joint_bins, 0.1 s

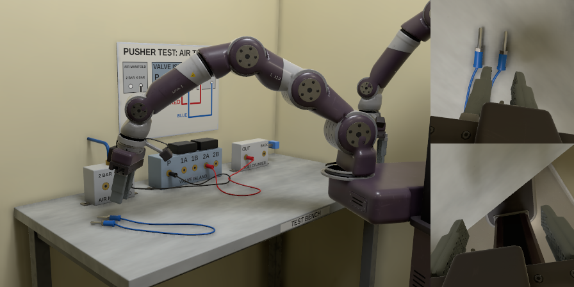R joints -40 10 9 126 0 34 40, 286 1 94, 0 0 -100, 0 -100 0, 94. L joints 82 50 1 73 6 43 -22, 155 746 66, 11 22 -97, 90 -43 0, 28. Torso joints 653. Base. Camera -932 766 393, 96 -23 -18, -23 -97 1

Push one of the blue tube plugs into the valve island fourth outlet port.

128 128 128 128 128 128 128 255 128 128 128 128 128 128 128 75 128 128 128 128
